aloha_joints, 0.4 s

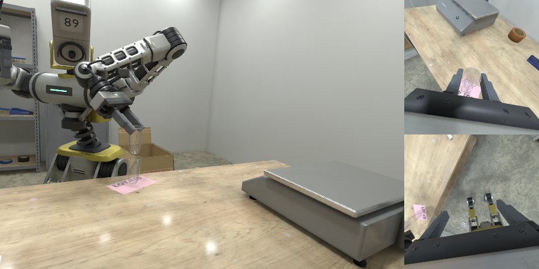R joints 115 0 -72 67 -72 115 -105, 401 45 280, 0 0 -100, 0 -100 0, 110. L joints -10 132 12 135 86 -99 139, 305 429 164, 4 77 -63, 100 -6 0, 39. Torso joints 355. Camera 935 765 298, -96 -22 -19, -24 97 9
[-0.170, 2.302, 0.214, 2.364, 1.497, -1.730, 2.428, 0.36, 2.016, -0.008, -1.262, 1.161, -1.249, 2.003, -1.830, 1.00, 0.355]

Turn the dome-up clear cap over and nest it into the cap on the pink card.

[-0.263, 2.292, 0.193, 2.389, 1.429, -1.692, 2.517, 0.32, 2.015, -0.008, -1.262, 1.161, -1.249, 2.003, -1.831, 1.00, 0.355]
